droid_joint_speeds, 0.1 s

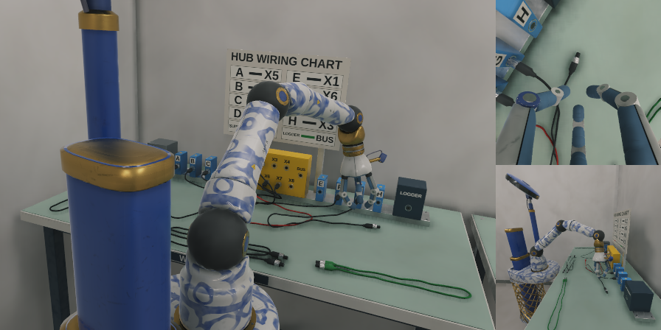R joints -19 46 -38 71 15 64 146, 642 -85 88, 8 -24 -97, -94 -33 0, 28, tips 0 -22 147, 19 11 146, -19 11 147. Torso joints 471. Base. Camera -491 -396 545, 81 50 -31, 54 -84 6

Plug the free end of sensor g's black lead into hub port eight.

[0.17, 0.31, 0.05, -0.23, 0.11, -0.05, 0.09, 0.80, 0.000, 0.000, 0.000, 0.000, 0.000, 0.000, 0.000, 0.000, 0.000, 0.000, 0.000, 0.000, 0.00]
